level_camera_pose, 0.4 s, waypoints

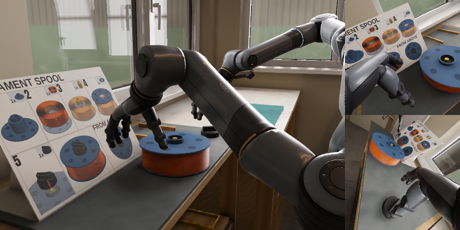R 132 267 1121, -8 100 0, -86 -7 -50, 89, tips 17 -6 124, 28 99 125, 6 100 124, -13 40 66. L -73 229 715, 17 95 26, 84 0 -54, 96, tips 17 13 122, 29 -106 123, 6 -107 125, -18 -107 121. Camera 361, 0 23 97, 100 1 0
R533567530492600500414493450089t500500500i500500500m500500500r500500500 L482557429517595526584500446096t500500500i500500500m500500500r500500500

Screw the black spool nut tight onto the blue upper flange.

R534573536500600500431500428088t501501500r500499500 Lm500500499r500501500
